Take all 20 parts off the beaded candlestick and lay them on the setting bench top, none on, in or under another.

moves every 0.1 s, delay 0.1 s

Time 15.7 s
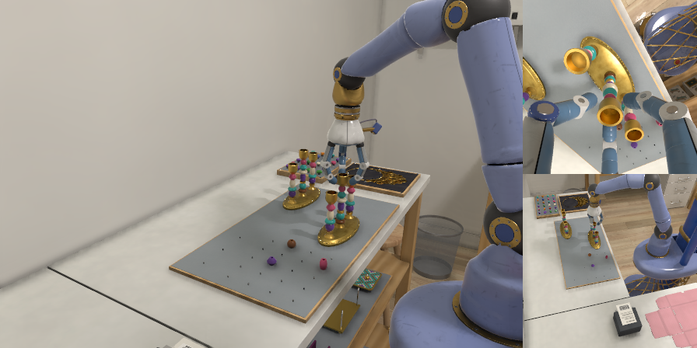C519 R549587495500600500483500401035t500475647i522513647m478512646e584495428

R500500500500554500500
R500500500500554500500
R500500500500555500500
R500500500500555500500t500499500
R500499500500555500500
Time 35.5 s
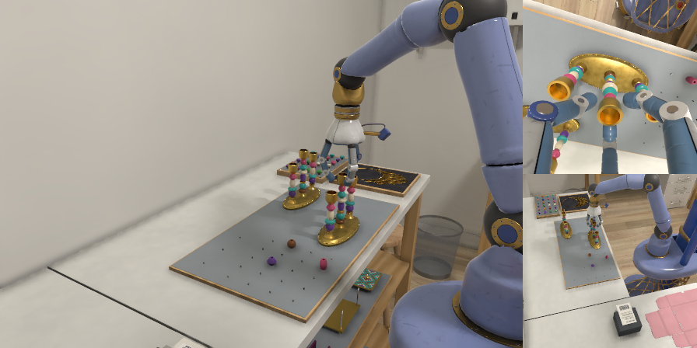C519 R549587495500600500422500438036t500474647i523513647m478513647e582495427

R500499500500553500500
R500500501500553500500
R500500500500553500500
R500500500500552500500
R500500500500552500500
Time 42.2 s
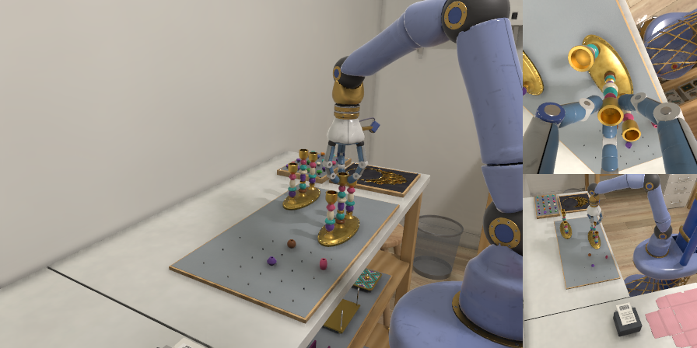C519 R549587495500600500498500400023t500481646i517510646m483509647e584495428

Rm515493493
hold
Rt500506497i492495496m509495496
Rt500501499i499499499m502499499
Rt500499500i501500500m499500500
Rt500499500i501501500m499501500
Rt500498500i501501500m499501500
Rt500498500i502501500m498501500
Rt500495500i504502500m496503499
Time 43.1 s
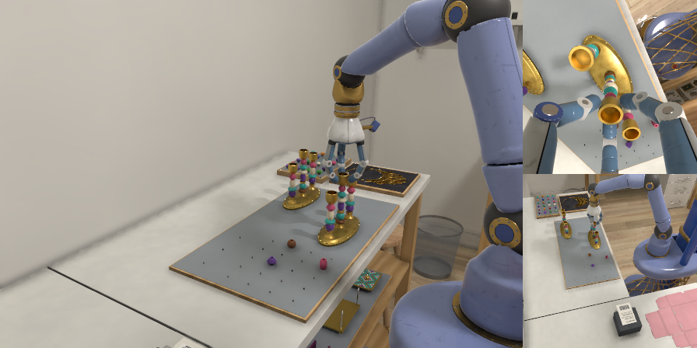C519 R549586495500600500497500400028t500479646i520511647m481511647e584495428

Ri503502500
hold
hold
R500500500500502500500
R500501500500508500500
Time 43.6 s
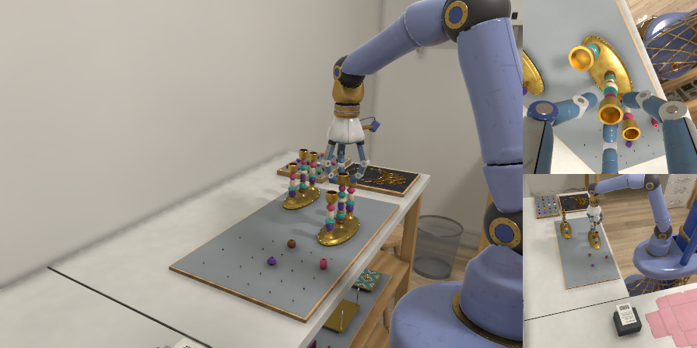C519 R549586495500600500497500400036t500474646i523513647m477513647e584495428

R500502500500514500500
R500502500500520500500
R500501500500529500500
R500500500500540500500
R500499500500549500500
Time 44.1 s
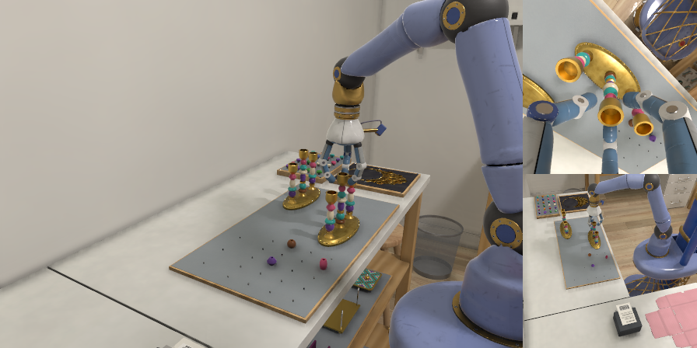C519 R549587495500600500459500409036t500474646i523513647m477513647e583495428

R500499500500552500500
R500500499500553500500
R500500499500553500500
R500500500500552500500
R500500500500552500500
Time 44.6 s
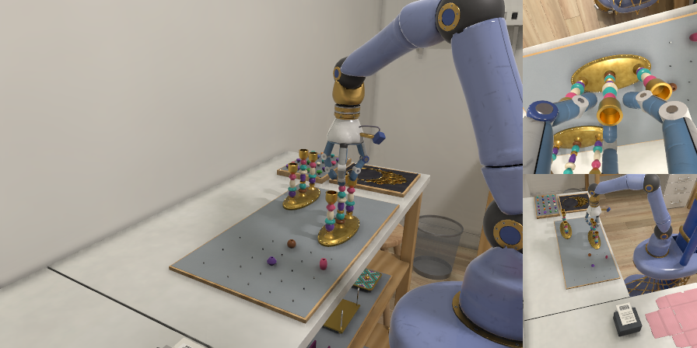C519 R549587495500600501402500483036t500474646i523513647m477513647e581495426

R500500500500553500500
R500500500500553500500
R500500500500553500500
R500500500500552500500
R500499500500552500500
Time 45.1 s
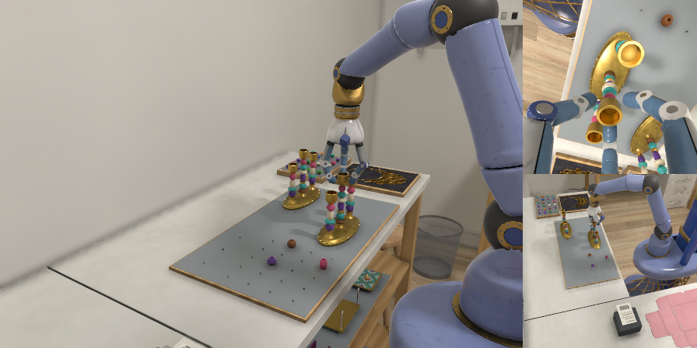C519 R549587495500600501431500573036t500474646i523513647m477513647e578495425

R500499500500553500500
R500500500500553500500
R500500500500553501500e490502496
R499500500500553501500
R499500500500552500500
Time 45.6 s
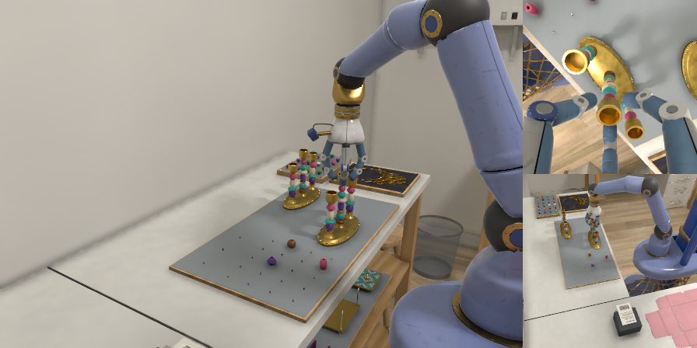C519 R549587495500600500523500597037t500474646i523513647m477513647e574496423

R500500500500552500500
R501500500500553500500
R500500500500553500500
R500499500500553500500
R500499500500552500500
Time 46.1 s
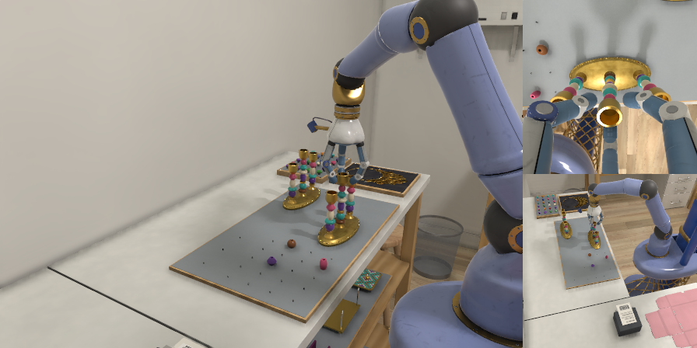C519 R549587495500600500594500534037t500474646i523513647m477513647e569497421

R500500500500552500500
R500500500500548499500
R500500500500539499500
R500500500500526500500
R500500500500512500500
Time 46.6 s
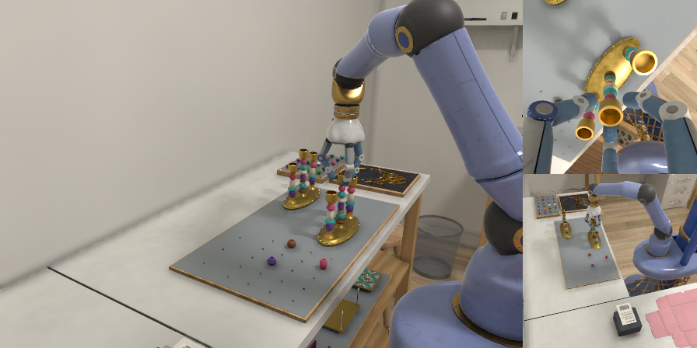C519 R549587495500600500588500453037t500474646i523513647m477513647e563500419

R500500500500503500500
hold
Rt500504500i496498500m504498500
Rt500505500i495498500m504497500
Ri495498500m504497500
Rt500505500i495497500m504497500
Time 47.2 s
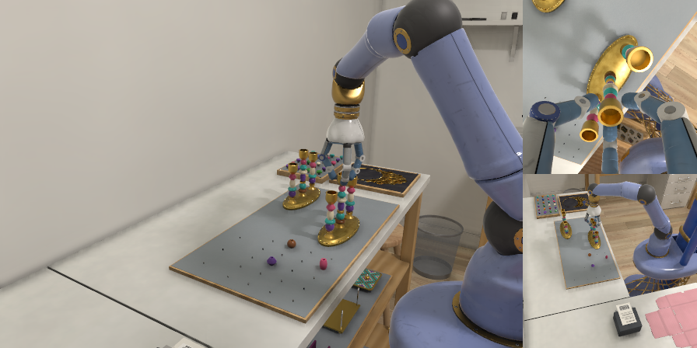C519 R549587495500600500585500448031t500477646i520512647m480512647e562500419

Rt500505500i495497500m504498500
Rt500505500i500499500m501500500
Rt500503498i494497497m505497497
Rt500507496i489493494m511494495
Rt500510494i484491491m515491492
Rt500510495m514492493
R500499500500496500500
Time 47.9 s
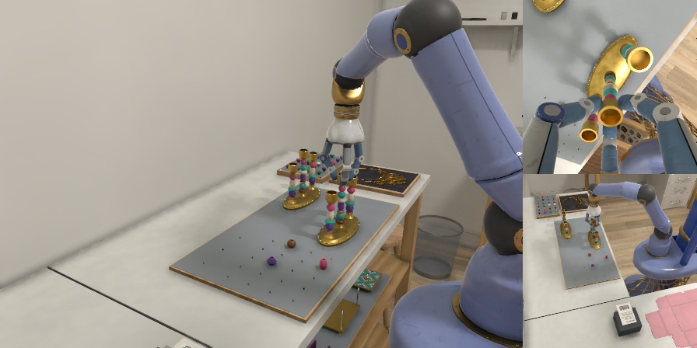C519 R549587495500600500585500448023t500482646i517510647m483510646e562500419

R500499500500486500500i486492493
R500499500500473500500
R500499499500460500500
R500499499500451500500
R500499500500448500500
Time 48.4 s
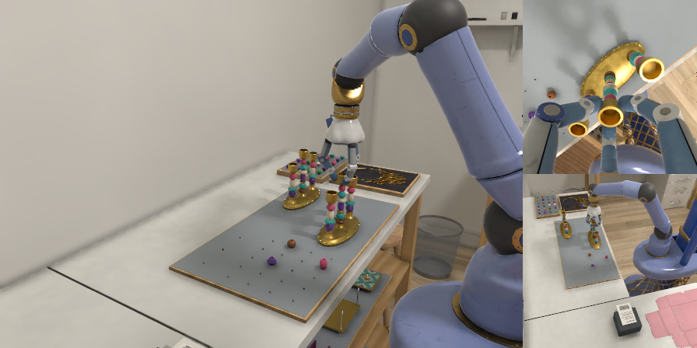C519 R549587495500600500599500483023t500482646i516510646m482509646e565499420

R500499500500447500500
R501499500500447500500
R501499500500447500500i487491493m515495493
R500500500500447500500
R500500500500448500500
